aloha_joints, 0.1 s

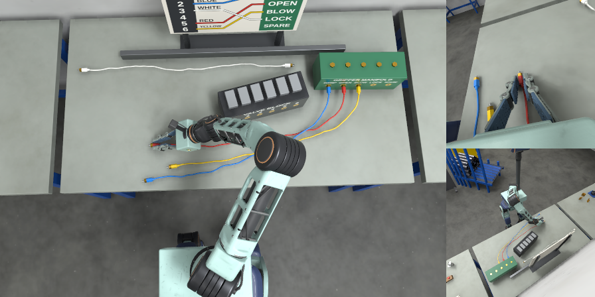R joints 33 60 37 113 -143 -28 -136, 456 193 26, -1 75 -66, 100 1 0, 14. Torso joints 425. Base. Camera 153 -28 1352, 20 -1 -98, -3 -100 0
[0.581, 1.048, 0.640, 1.975, -2.488, -0.494, -2.376, 0.10, 0.425, 0.000, 0.000, 0.000]

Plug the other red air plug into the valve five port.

[0.596, 1.016, 0.648, 1.995, -2.479, -0.501, -2.368, 0.00, 0.425, 0.000, 0.000, 0.000]
